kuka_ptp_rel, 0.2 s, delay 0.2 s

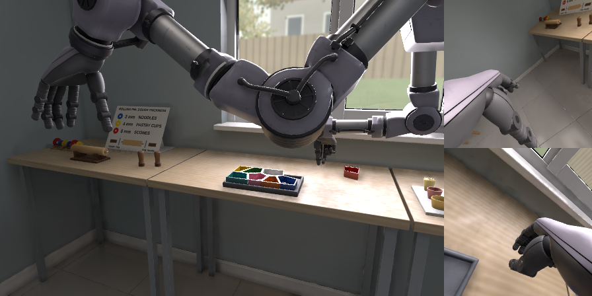R joints -14 15 101 -18 -92 99, 302 -449 91, -1 7 -100, -10 -99 -7, 19, tips 15 30 125, 22 64 125, 5 64 125, -11 41 66, -27 38 59. L joints 30 27 96 27 -89 3, 593 425 352, 0 0 -100, -100 0 0, 96, tips 15 12 123, 26 -105 124, 5 -106 125, -16 -106 122, -40 -102 103. Torso joints 677. Base. Camera 119 773 429, 46 -86 -23, -88 -47 -1

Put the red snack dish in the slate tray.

R: PTP_REL {A1 -5.60, A2 7.11, A3 1.03, A4 5.04, A5 4.14, A6 3.33}
R: GRIP(19.2)
